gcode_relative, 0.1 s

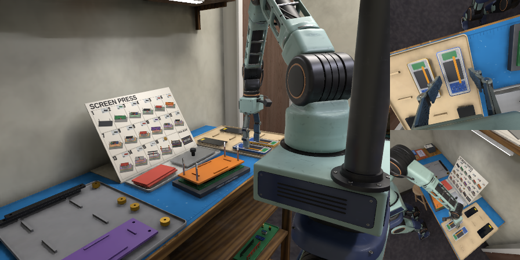R 381 -385 52, 0 0 -100, 1 100 0, 81. Base. Camera -135 634 430, 60 -75 -28, -79 -61 -5

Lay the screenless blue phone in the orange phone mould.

G91 G1 X0.2 Y-0.9 Z-3.1
